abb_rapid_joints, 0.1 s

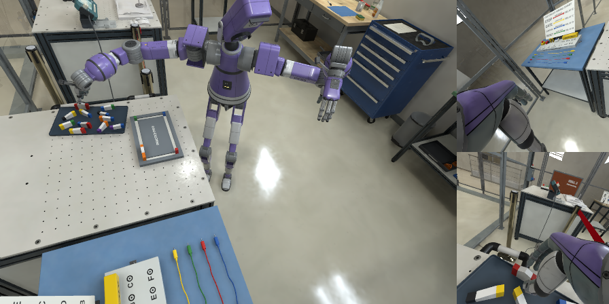R joints 89 77 -74 55 -129 96 -43, 332 -743 94, 14 -28 -95, -90 -44 -1, 27, tips 14 26 125, 24 68 126, 6 68 126, -10 40 66. L joints 42 85 26 108 88 -101 15, 377 442 352, 0 0 -100, -100 0 0, 96, tips 15 12 123, 21 -106 124, 4 -106 125, -13 -107 122. Torso joints 472. Base. Camera 1262 129 978, -66 -3 -75, -17 98 11
T_ROB_R: MoveAbsJ [89.1,77.3,-74.4,54.6,-128.6,95.8,-42.6], vmax, fine, tool0;
T_ROB_R: g_MoveTo 26.6;
T_ROB_R: Set_thumb [14.4,26.1,124.7];
T_ROB_R: Set_index [23.8,67.7,125.8];
T_ROB_R: Set_middle [6.3,67.7,126.0];
T_ROB_R: Set_ring [-9.9,40.5,65.8];
T_ROB_L: MoveAbsJ [41.6,84.6,26.3,107.5,88.0,-100.8,15.4], vmax, fine, tool0;
T_ROB_L: g_MoveTo 96.0;
T_ROB_L: Set_thumb [15.0,12.0,123.1];
T_ROB_L: Set_index [21.1,-105.7,124.2];
T_ROB_L: Set_middle [4.0,-106.2,125.3];
T_ROB_L: Set_ring [-12.6,-106.9,121.5];
Set_torso [472.2];
Set_base [0.0,0.0,0.0];

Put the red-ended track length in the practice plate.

T_ROB_R: MoveAbsJ [89.0,72.5,-74.9,40.9,-129.7,91.9,-43.3], vmax, fine, tool0;
T_ROB_R: Set_thumb [14.6,26.0,124.7];
T_ROB_R: Set_ring [-9.9,40.3,65.2];
T_ROB_L: MoveAbsJ [41.5,84.5,26.3,107.5,87.9,-100.9,15.3], vmax, fine, tool0;
Set_base [0.1,0.0,0.0];
